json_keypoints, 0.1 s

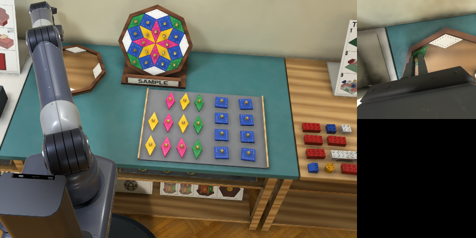R 735 245 54, 20 4 -98, 17 -99 0, 11. Base. Camera -560 -291 1296, 61 0 -79, 5 -100 4
{"arm": {"points": [710.9, 240.2, 171.4, 732.8, 259.8, 54.0, 737.9, 229.6, 53.9]}, "base": [0.0, 0.0, 0.000]}

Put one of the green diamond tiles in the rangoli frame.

{"arm": {"points": [711.9, 240.5, 169.3, 734.4, 254.5, 51.9, 737.7, 234.6, 51.9]}, "base": [0.1, 0.0, 0.000]}
